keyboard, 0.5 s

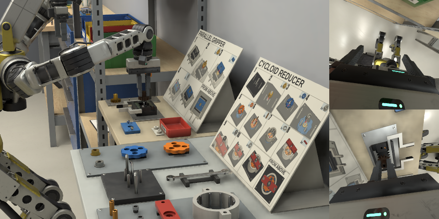R -78 506 1853, 0 100 0, -97 0 -25, 15. L -422 361 2205, 0 100 0, 38 0 -92, 110. Base. Camera 584, 0 29 96, 100 1 0

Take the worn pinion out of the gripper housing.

R> a1 r6 s1 x15
